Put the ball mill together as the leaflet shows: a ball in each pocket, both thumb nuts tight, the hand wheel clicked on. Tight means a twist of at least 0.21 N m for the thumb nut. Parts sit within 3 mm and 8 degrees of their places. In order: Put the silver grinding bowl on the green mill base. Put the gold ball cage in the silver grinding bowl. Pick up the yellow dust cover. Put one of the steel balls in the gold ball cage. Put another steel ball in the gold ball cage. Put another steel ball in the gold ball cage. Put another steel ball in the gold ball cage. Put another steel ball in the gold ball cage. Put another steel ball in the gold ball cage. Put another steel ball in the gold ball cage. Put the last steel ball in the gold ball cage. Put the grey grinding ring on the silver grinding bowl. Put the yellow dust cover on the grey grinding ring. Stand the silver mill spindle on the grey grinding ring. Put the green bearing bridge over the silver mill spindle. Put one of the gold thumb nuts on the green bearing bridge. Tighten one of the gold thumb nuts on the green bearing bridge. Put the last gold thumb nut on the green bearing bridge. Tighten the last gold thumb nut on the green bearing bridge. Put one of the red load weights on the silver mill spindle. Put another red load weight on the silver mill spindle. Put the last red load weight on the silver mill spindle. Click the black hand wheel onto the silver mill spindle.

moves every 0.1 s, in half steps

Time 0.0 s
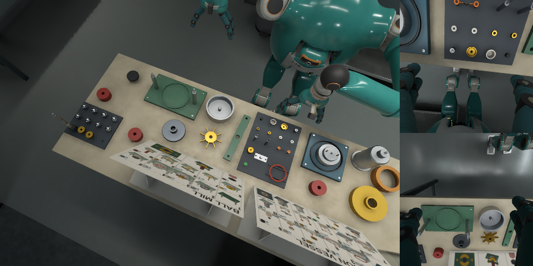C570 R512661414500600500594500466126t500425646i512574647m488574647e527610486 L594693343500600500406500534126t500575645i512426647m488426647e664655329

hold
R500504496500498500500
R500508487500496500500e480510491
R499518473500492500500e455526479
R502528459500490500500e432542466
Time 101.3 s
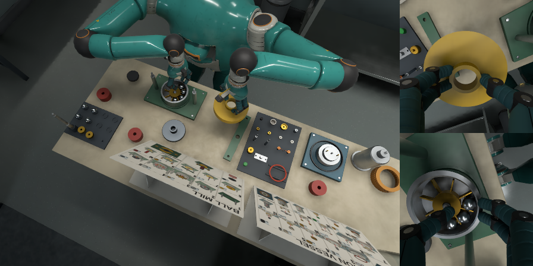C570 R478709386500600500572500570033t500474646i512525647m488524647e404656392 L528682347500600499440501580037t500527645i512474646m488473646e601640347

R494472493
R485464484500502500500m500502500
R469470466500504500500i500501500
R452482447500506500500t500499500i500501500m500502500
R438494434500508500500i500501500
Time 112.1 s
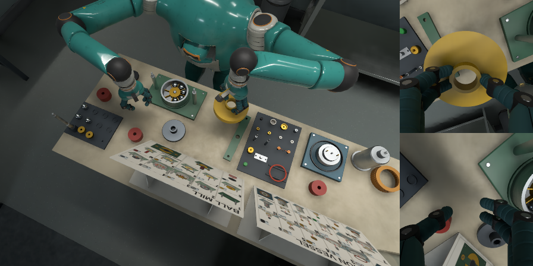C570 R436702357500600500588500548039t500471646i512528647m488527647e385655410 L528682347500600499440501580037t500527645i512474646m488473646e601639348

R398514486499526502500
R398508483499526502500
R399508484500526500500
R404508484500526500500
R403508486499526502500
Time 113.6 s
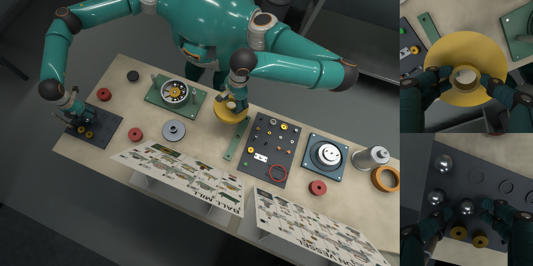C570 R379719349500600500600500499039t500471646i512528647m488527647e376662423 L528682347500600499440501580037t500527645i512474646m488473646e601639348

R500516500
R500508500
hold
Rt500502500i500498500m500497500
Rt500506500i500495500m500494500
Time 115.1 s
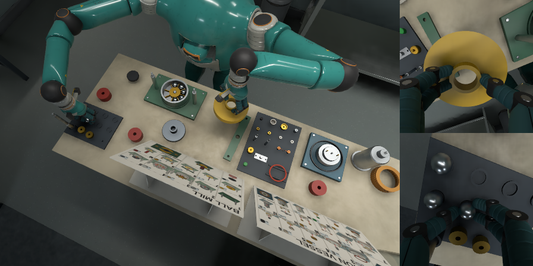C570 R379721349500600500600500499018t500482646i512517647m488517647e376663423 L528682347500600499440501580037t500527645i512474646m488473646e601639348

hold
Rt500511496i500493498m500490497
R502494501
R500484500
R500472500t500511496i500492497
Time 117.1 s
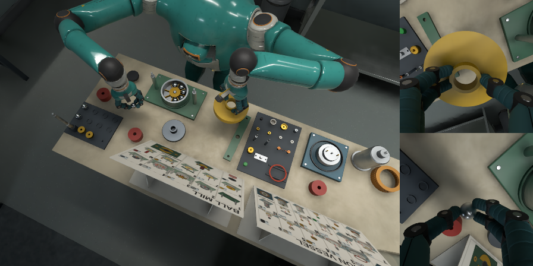C570 R434702358500600499588501547016t500483646i512516646m488517647e383656412 L528682347500600499440501580037t500527645i512474646m488473646e601639348

R590494515502476501500
R589494517503476499500
R583496534501478498500e529490467
R572496553498482499500
R555498567500486500500
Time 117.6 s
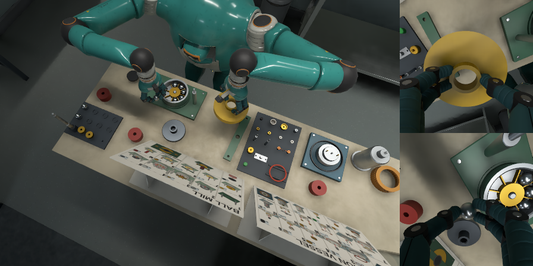C570 R456701367499600499577501564016t500483646i512516646m488517647e391654402 L528682347500600499440501580037t500527645i512474646m488473646e601640347

R539498569501490498500
R527506565501492498500
R521508560501492498500
R518512550503494499500
R517518543502496501500
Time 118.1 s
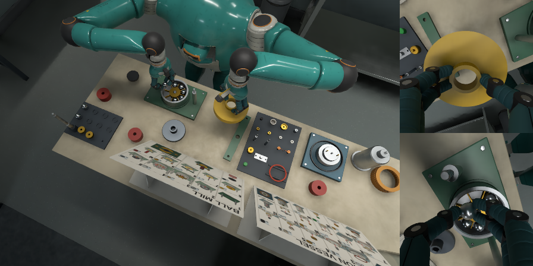C570 R463703383500600500572500569016t500484646i512516646m488517647e392654402 L528682347500600499440501580037t500527645i512474646m488473646e601640347

R513524528
R507526514501498498500
R502524505
R500518500
R500510500
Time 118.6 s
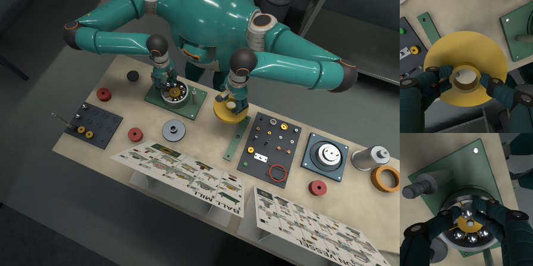C570 R464709386500600500572500570016t500484646i512516646m488517647e392657401 L528682347500600499440501580037t500527645i512474646m488473646e601640347

R500504500t500512496
Rt500505498i500496499m500495498
R500500500t500499500i500501500m500501500
Rt500498500i500502500m500502500
Rt500498500i500504500m500503500
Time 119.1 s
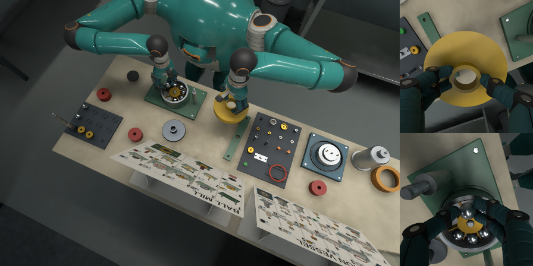C570 R464709386500600500572500570020t500481646i512517646m488519647e392658401 L528682347500600499440501580037t500527645i512474646m488473646e601640347

Rt500497500i500505500m500504500
Rt500493499i500509500m500507499
Ri500507500m500505499
hold
Rt500496500i500500501m500501500
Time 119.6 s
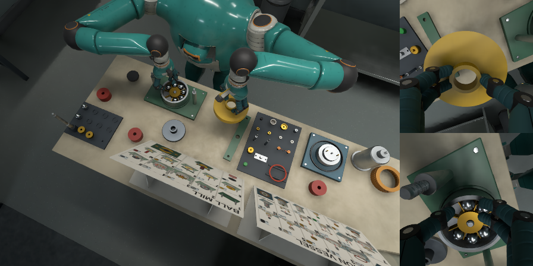C570 R464709386500600500572500570034t500474645i512526646m488525646e392658401 L528682347500600499440501580037t500527645i512474646m488473646e601640347

Rt500499500i500499500
Rt500501500m500499500
Rt500505499i500497499m500496499
Rt500507499i500496499m500495499
Rt500499500i500500501m500501500
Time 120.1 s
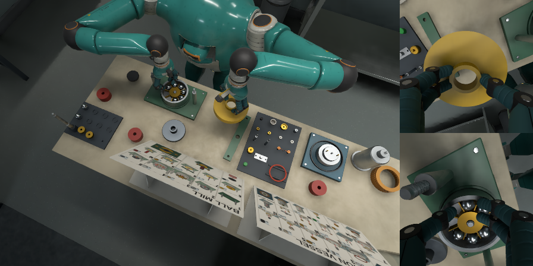C570 R464709386500600500572500570027t500478644i512523646m488521646e392658401 L528682347500600499440501580037t500527645i512474646m488473646e601640347

Ri500502501
R500494500t500496501
R502484501t500497501i500503501m500503501
R497472492i500502500
R490464478499502502500t500498500i500502500m500502500
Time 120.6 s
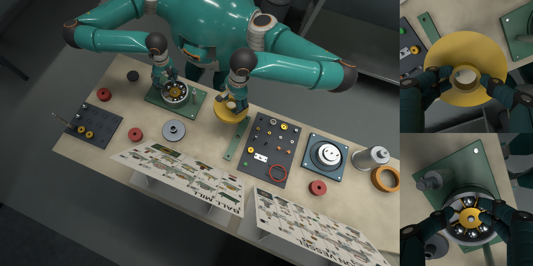C570 R464705385500600500572500570035t500473646i512526647m488526647e392656402 L528682347500600499440501580037t500527645i512474646m488473646e601640347

R479470455499506502500
R470484431500508500500
R461494418500510500500t500499500i500501500m500502500
R456496415500512500500t500499500i500501500
R442498431500512500500t500499500
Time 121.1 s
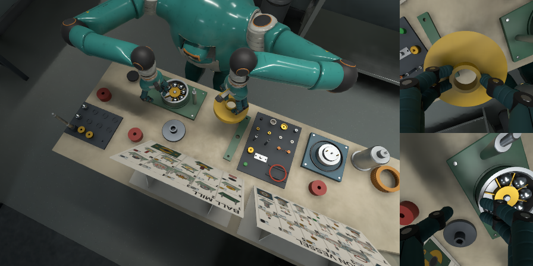C570 R454701365500600501578500563038t500472645i512527647m488527647e391655402 L528682347500600499440501580037t500527645i512474646m488473646e601640347

R424502454499512502500
R409506478497512501500
R402510497497510501500e453498562
R398508506498510499500
R400506506500510500500
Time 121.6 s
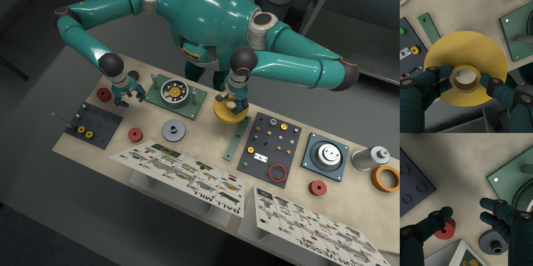C570 R429703362500600500584500555039t500471645i512527647m488528647e381655415 L528682347500600499440501580037t500527645i512474646m488473646e601639348

R399510508500512500500
R401508509499512502500
R399508508499510502500
R400508506500510500500
R402508503500510500500
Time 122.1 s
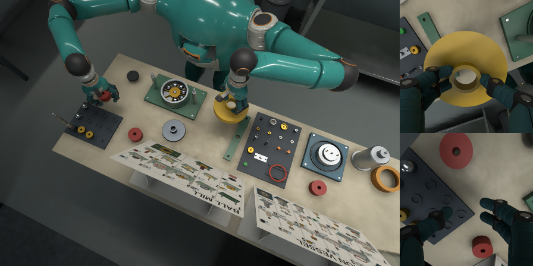C570 R402705364500600500589500546039t500471645i512527647m488528647e374656431 L528682347500600499440501580037t500527645i512474646m488473646e601639348

R404506502499510502500
R405504504499510502500
R407504505500510500500
R418514506500510500500
R432526504499508502500
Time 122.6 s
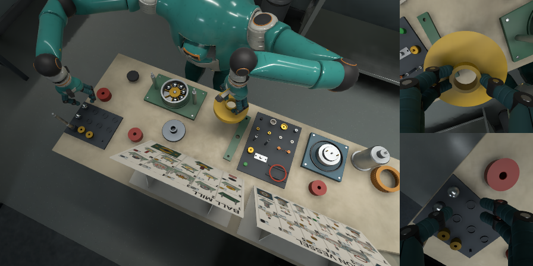C570 R380707365501600500592500539039t500471645i512527647m488528647e371656438 L528682347500600499440501580037t500527645i512474646m488473646e601639348

R454538503
R475546502
R488546501500502500500
R496540500e499506497
R500530500
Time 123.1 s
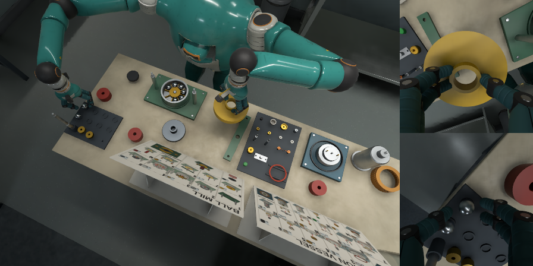C570 R372719366500600500593500536039t500471645i512527647m488528647e371660440 L528682347500600499440501580037t500527645i512474646m488473646e601639347

R500518500
R499508502
hold
R500502500
Rt500501500i500498500m500498500
Rt500505500i500494500m500495500
hold
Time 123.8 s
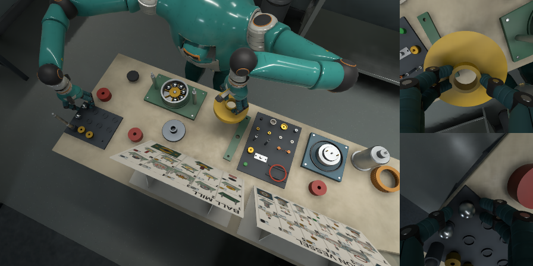C570 R372721366500600500593500536038t500472645i512527647m488527647e371660440 L528682347500600499440501580037t500527645i512474646m488473646e601640347

Rt500505500i500494500m500495500
Rt500505500i500494500m500495500
Rt500505500i500494500m500495500
Rt500505500i500494500m500495500
Rt500505500i500494500m500495500
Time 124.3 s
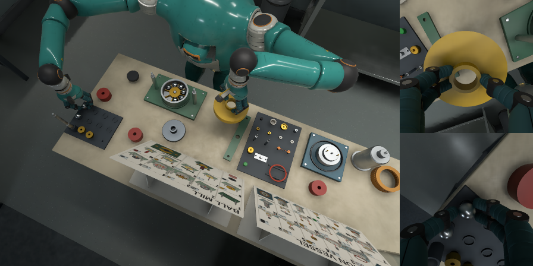C570 R372721366500600500593500536021t500480645i512517647m488519647e371660440 L528682347500600499440501580037t500527645i512474646m488473646e601640347

Rt500499500i500499499m500495500
Rt500499500m500495500
Rt500505498i500495498m500498499
Rt500511497i500492498m500497498
Rt500512496i500491498m500496498
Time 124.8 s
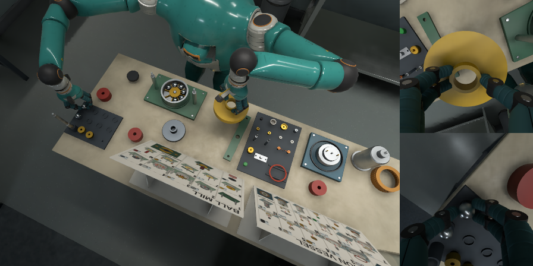C570 R372721366500600500593500536019t500480646i512516646m488516647e371660440 L528682347500600499440501580037t500527645i512474646m488473646e601640347

Rm500494498
R500494500i500491497
R500484500t500509497
R500472500
R502462501
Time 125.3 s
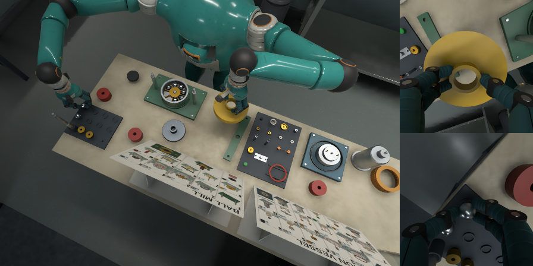C570 R372719366500600500593500536017t500482645i512516647m488516646e371659440 L528682347500600499440501580037t500527645i512474646m488473646e601640347

R509450500
R518442499502498501500
R539450496502494501500t500510496i500490496
R566468495500492500500t500511496i500489496m500492497
R583482492500492500500t500513495i500488495
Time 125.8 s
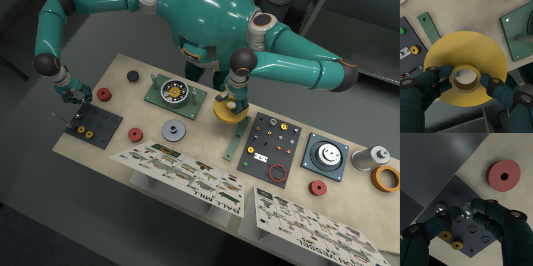C570 R381706365500600500592501539017t500482645i512515647m488516646e371655438 L528682347500600499440501580037t500527645i512474646m488473646e601640347

R590488491500492500500m500491497
R592492492500490500500 Li500518495
R590492496501490498500i500488496
R590492496501490498500
R588494495500490500500
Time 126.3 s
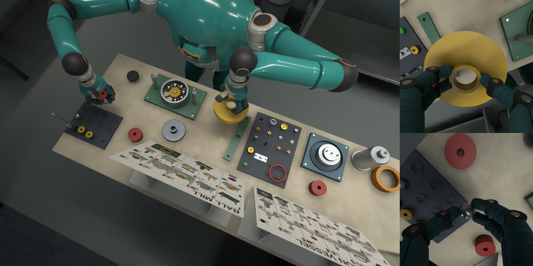C570 R405703363499600500588501547016t500482645i512515647m488516646e374656430 L528682347500600499440501580037t500527645i512474646m488473646e601640347

R591496494500490500500e519498454
R589496493501492498500e522494453
R590496496501492498500
R593492499500490500500
R593494499500490500500
